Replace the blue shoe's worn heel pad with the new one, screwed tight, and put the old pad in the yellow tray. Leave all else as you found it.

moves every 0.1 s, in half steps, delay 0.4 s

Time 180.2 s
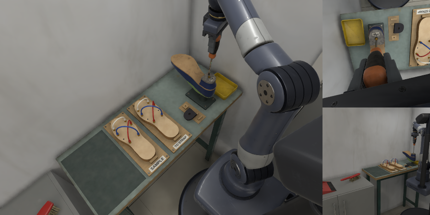C556 R538641404500600500442500419029e561599324

R500506500500454500500
R500504500500454500500
R502504501500454500500
R502504501500442500500
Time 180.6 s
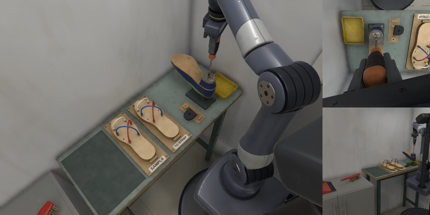C556 R538642403500600500457500410029e561598324

R502504501500424500500
R502504501500412500500
R502504501500408500500
R499504502501410498500
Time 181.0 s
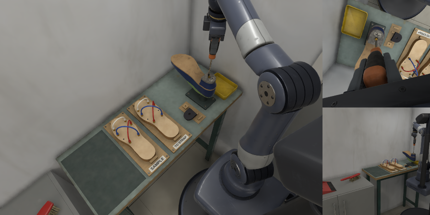C556 R538642403500600500493500400029e561598323

R499504502501406498500
R501504503500406500500
R501504503500408500500
R500504504500410500500
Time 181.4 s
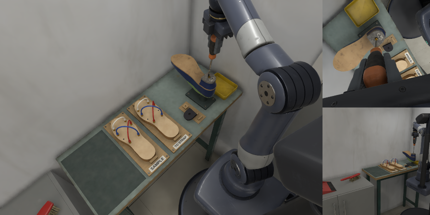C556 R538642403500600500557500418029e561598324

R502504501502408501500
R502504501502406501500
R501504503502406501500
R500504504500408500500
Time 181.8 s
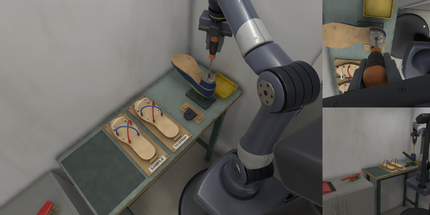C556 R538642403500600499596499472029e561599324

R501504503502410501500
R501504503502406501500
R501504503502408501500
R501504503502408501500
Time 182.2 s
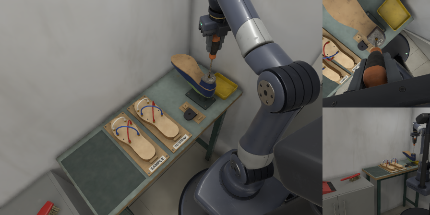C556 R538641403500600499595500532029e561599324

R499504502502408501500
R497504501503408499500
R499504502502408501500
R501504503501406503500
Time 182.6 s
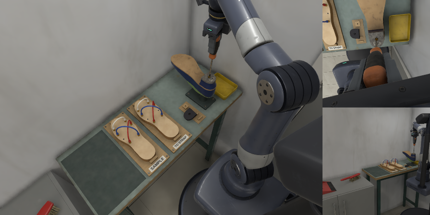C556 R539641403500600499552501585029e561599324

R501504503501406503500
R499504502502410501500
R497504501502410501500
R501502503501408503500
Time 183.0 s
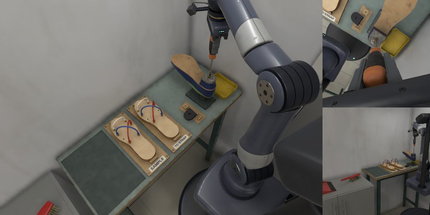C556 R539641403500600499477501597029e561599324

R499504502501408503500
R502504501501406503500
R498504499502418501500
R498504499502454501500
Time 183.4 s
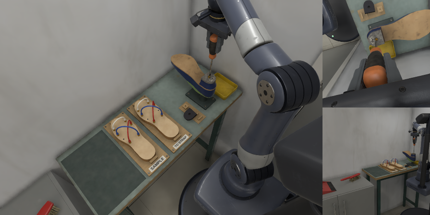C556 R538641403501600499421501561029e561599324

R496504503500484500500
R498504504
hold
R500498500500500500500
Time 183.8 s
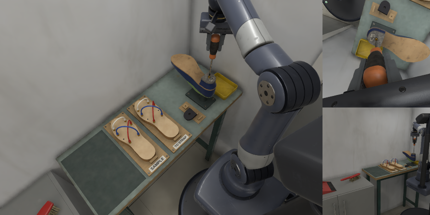C556 R538641403501600500401501512029e561598323

R501498498502500501500
R504494502501500503500
R504488502
R501484503
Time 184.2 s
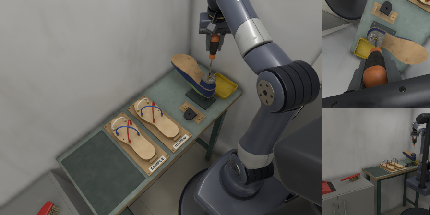C556 R538641403501600499401501510029e560599324

R498482499
R499482497
R501486498
R500490500
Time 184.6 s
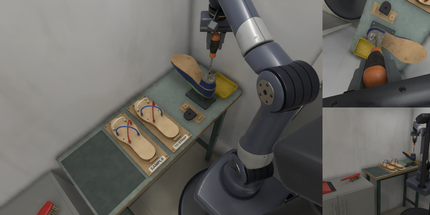C556 R538640404500600500401500510029e561599324

hold
hold
R498500495500508500500
R494500490500516500500
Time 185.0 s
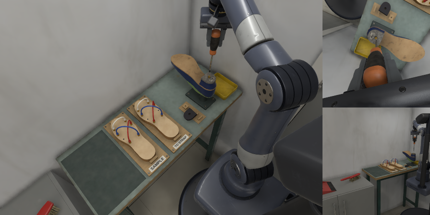C556 R538636404500600500401500510029e560599325

R488498485500524500500
R483500480500530500500
R481500479500534500500
R481500479500536500500
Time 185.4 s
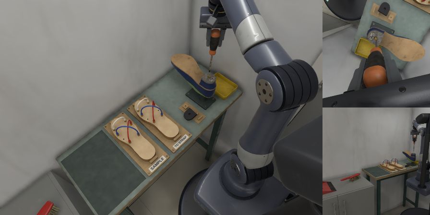C556 R537636403500600500401500516029e560599324

R481500477500534500500
R483500476500534500500
R483500476500534500500
R487500477499534502500
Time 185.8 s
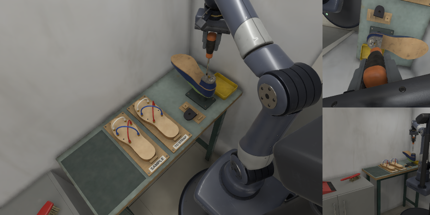C556 R534636399500600500407500537029e561598322

R489500478499534502500
R487500477500534500500
R483500476500534500500
R483500476500534500500
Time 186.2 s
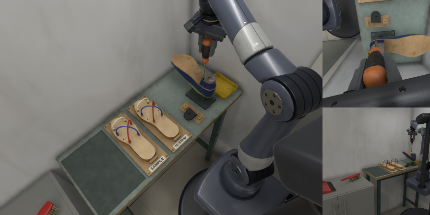C556 R530637393500600500422500563029e562598318

R483500476500534500500
R484500478500534500500
R481500479500534500500
R483500480499534502500
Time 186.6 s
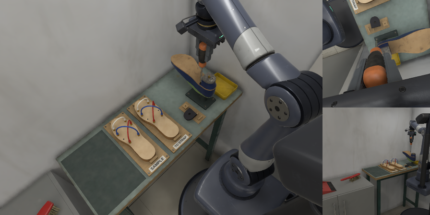C556 R527637388500600500439500579029e563598315

R480502478499534502500
R479502476499536502500
R479502471501534503500
R476504472501534503500
